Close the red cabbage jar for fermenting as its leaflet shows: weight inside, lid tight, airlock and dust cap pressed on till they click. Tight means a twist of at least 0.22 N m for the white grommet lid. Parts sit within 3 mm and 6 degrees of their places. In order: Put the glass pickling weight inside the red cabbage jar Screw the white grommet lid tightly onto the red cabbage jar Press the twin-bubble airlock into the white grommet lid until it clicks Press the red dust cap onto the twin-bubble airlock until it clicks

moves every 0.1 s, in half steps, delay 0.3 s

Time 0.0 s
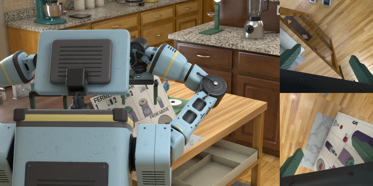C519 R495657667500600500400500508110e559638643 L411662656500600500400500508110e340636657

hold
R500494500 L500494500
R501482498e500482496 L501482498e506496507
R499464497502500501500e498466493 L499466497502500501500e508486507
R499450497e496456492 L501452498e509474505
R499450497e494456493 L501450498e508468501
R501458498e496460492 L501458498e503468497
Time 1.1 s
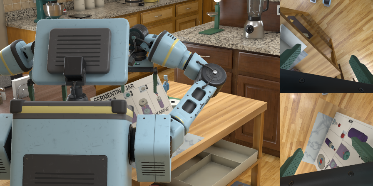C519 R495642666500600501400500508110e558625641 L411648656500600501400500508110e342627658

R500464500e497464490 L500464500e500468489
R500460500e494458487 L500460500e499462485
R499464502e495458483 L499464502e500466483
R500480504497500501500e496464482 L500478504498500499500e499476485
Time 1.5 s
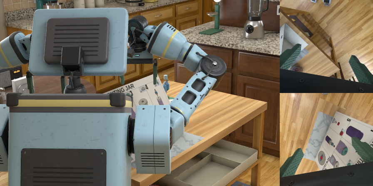C519 R495635666500600502400500508110e557618639 L411640655500600502400500508110e342622657

R502498507496500500500 L500496506496500499500e501494492
R500508506 L500506506e502508501
hold
hold
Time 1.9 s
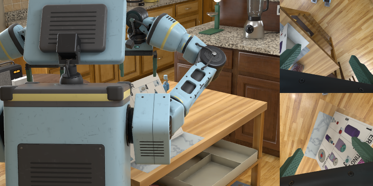C519 R495629666500600501400500508110e556609636 L411634656500600501400500508110e342614653

hold
hold
B500499501
B499498503
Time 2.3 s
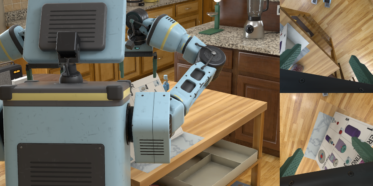C519 R495630667500600500400500508110e556609635 L411635656500600500400500508110e343616653

B497496506
B496494509
B495493512
B494491514
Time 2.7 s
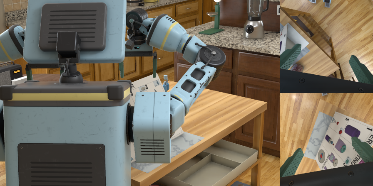C519 R495630667500600500400500507110e556609636 L411635656500600500400500507110e343616653

B493489517
B492487520
B491485522
B490483525
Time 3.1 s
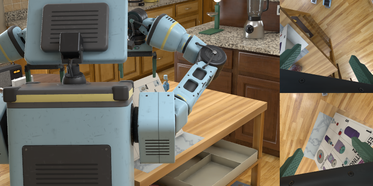C519 R494630666500600500400500504110e557609637 L411635652500600500400500504110e343616647

B489481528
B488480530
B487479532
B487477535
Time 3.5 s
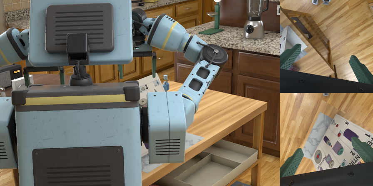C519 R494630665500600500400500496110e558609640 L412635645500600500400500496110e344616636

B486475538
B485474540
B484472541
B483471543
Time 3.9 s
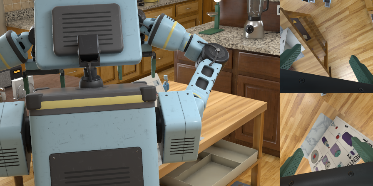C519 R493629663500600500401500486110e560609645 L414635635500600500401500486110e347616619

B482469546
R502500501 B481468548
B481467550
B481466551
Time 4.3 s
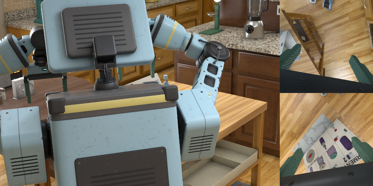C519 R493630661500600500404500474110e561609651 L418635622500600500404500474110e354616599

B480465553
B479464554
B479462555
B478461557
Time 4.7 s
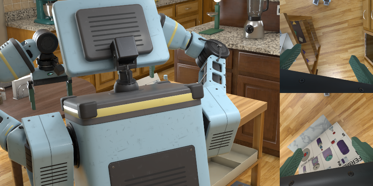C519 R493630658500600500410500457110e562609661 L426635607500600500410501457110e368616570

B478461558
B478461559
B478460560
B477459561
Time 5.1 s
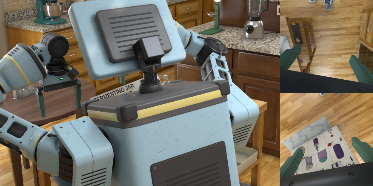C519 R494629655500600500417500444110e562609667 L435635595500600501417500444110e381616552

B477459561
B477458562
B476458563
B476458563
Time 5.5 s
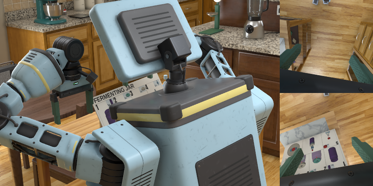C519 R495630652500600500429500430110e559609676 L448635582500600501429501430110e402616531

B477458562
B477458562
B476458562
B476458562
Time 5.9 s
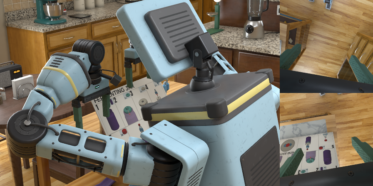C519 R497629649500600500443500418110e555609685 L464635571500600501443501418110e429616512

B477458563
B477459562
B477459561
B477459560
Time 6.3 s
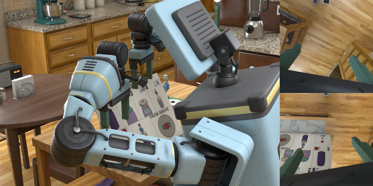C519 R499629647500600500460500408110e550609693 L482635564500600501460501408110e458616499

B478460559
B478461558
B478462557
B479463556
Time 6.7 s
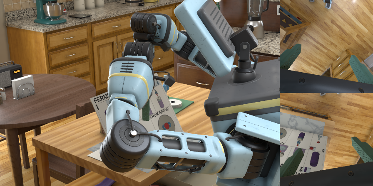C519 R502629645500600500477500403110e543609700 L500635560500600501477501403110e489616492

B480463555
B480464553
B480466551
B481467550
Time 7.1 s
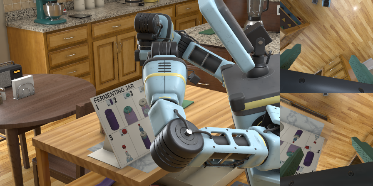C519 R504629643500600500495500400110e535609704 L517635559500600501495501400110e518616491

B481468549
B482469547
B483470544
B484472542
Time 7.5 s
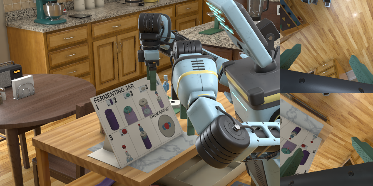C519 R507629642500600500510500401110e528609708 L533635562500600500510500401110e545616494

B484473540
B485475538
B486476536
B487478533
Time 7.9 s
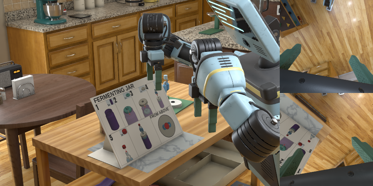C519 R509630642500600500523500403110e521609710 L545635566500600500523500403110e567616500

B488480531
B489481528
B490483526
B490485523
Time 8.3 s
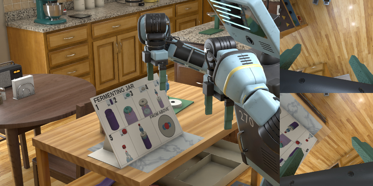C519 R511629642500600500534500406110e515609710 L555635570500600500534500406110e584616507

B491487521
B493488518
B494490515
B495492512
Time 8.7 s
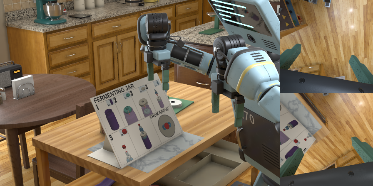C519 R512630642500600500541500409110e511609711 L562635573500600500541500409110e596616514

B496494510
B497495507
B498497504
hold
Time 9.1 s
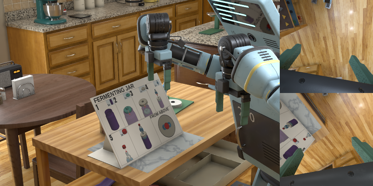C519 R513630642500600500545500411110e509609711 L565635576500600500545500411110e603616518

hold
hold
hold
hold
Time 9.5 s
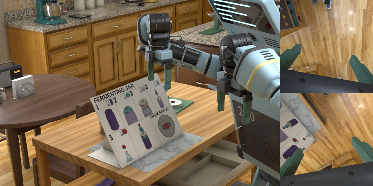C519 R513630642500600500546500411110e508609711 L566635576500600500546500411110e605615519

R480502514495506507460e506494525
R458502527488512515460
R439502544486520520460
R427502558486524520460
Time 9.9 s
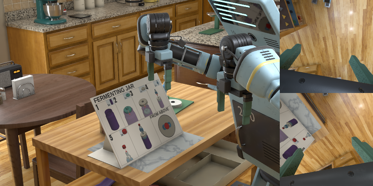C519 R513630642499600500545500411110e508609711 L567635576500600500546500411110e605615519

R424504572489528519468
R425510581491528518500
R429510583492528516500e525522577
R434508586494530515500
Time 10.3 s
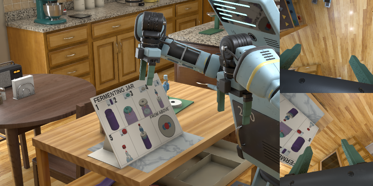C519 R497630655482598491528496404051e511613728 L566635576500600500546500411110e605616519

R441510591497530514500
R446516593498528512500
R452516595498528510500
R458518597499528508500
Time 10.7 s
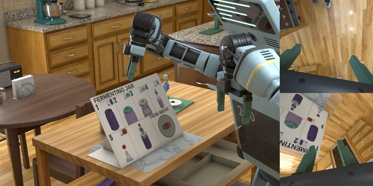C519 R484632671471595491510494401048e515617740 L567635576500600500546500411110e605615519

R463522599500528506500
R468522603499530504500
R474522605499530504500
R478524605499528502500
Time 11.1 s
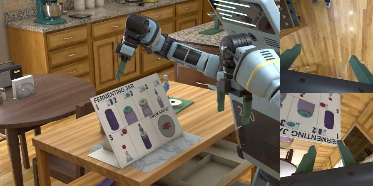C519 R474636693463593497489492401048e522623753 L566635576500600500546500411110e605615519

R483526604500528500500
R487526604498528499500
R491530605498528499500
R497532606499530497500
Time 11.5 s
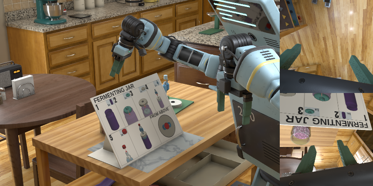C519 R468641716462592504468491406048e531629764 L566635576500600500546500411110e605615519

R504534604498530495500
R509536603496528494500
R513538603496528494500
R518540601496528494500e542518524
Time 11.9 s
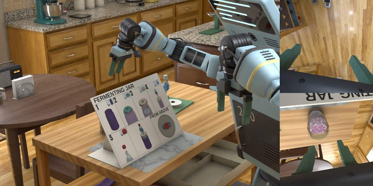C519 R467648739465593511448490415048e540633772 L567635576500600500546500411110e605615519

R524542596494530493500e541520522
R527544595494530493500e538520518
R532546593492530493500
R540554589493530491500
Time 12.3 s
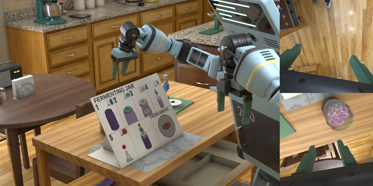C519 R470657761472595514431490429048e550636778 L566635576500600500546500411110e605616519

R549554582493530491500
R553554575490530492500
R557556570490528492500e549518512
R563560566491528490500e550518510
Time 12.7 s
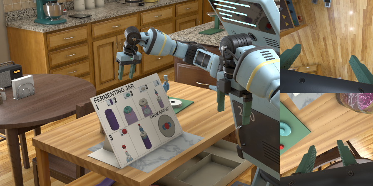C519 R478668781481597514416491447048e559640781 L566635576500600500546500411110e605615519

R566562558490530492500e548516509
R567560555490530492500e548514507
R571562550488530491500e547516505
R572564542488528491500e548518503
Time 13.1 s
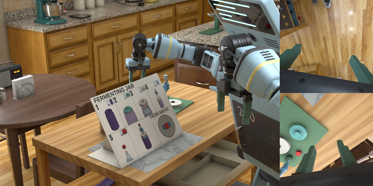C519 R491680796490599509406493467048e570643784 L567635576500600500546500411110e605616519

R565558531492524493500e544516501
R556550521494518493500e539516499
R537538509495512496500
R516526502
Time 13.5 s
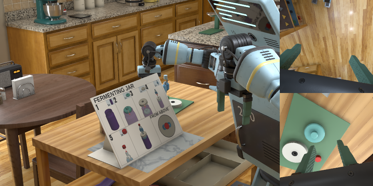C519 R507694806497600502401498489048e581647785 L567635576500600500546500411110e605616519

R504514500
R500504500
hold
hold
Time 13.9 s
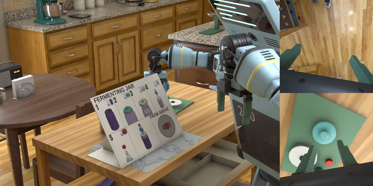C519 R513702808500600500400500496048e587650785 L566635576500600500546500411110e605615519

R503522486
R506546477
R504552482e510514497
R501544492e503516497
R501532498e501510498
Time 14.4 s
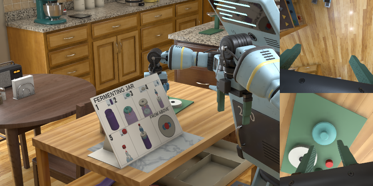C519 R514704807500600500400500496048e588650785 L566635576500600500546500411110e605615519

R500520500e498506499
hold
hold
hold
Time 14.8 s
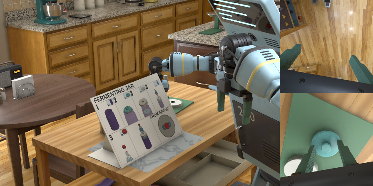C519 R514713804500600500400500496048e589653784 L566635576500600500546500411110e605615519

R501500498500500500460
R501500498500502500460
R502500501500502500460
R502500501500500500468
hold
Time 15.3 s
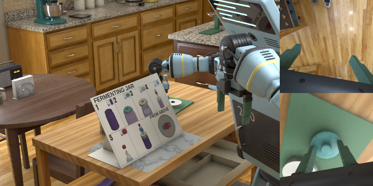C519 R514714804500600500400500496046e589653784 L566635576500600500546500411110e605615519

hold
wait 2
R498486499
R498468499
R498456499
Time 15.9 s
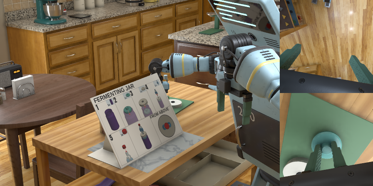C519 R514714804500600500400500497023e589653784 L566635576500600500546500411110e605615519

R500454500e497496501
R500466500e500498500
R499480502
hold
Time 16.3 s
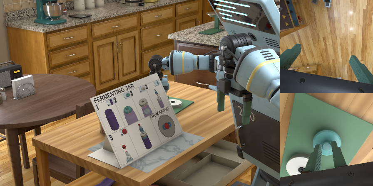C519 R514708804500600500400500497024e589651785 L566635576500600500546500411110e605615519

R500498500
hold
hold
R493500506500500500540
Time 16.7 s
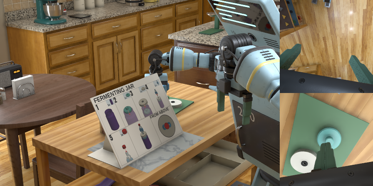C519 R514703804500600500400500497000e589650785 L566635576500600500546500411110e605616519

R489500513500500500540
R490500509500500500540
hold
hold
hold
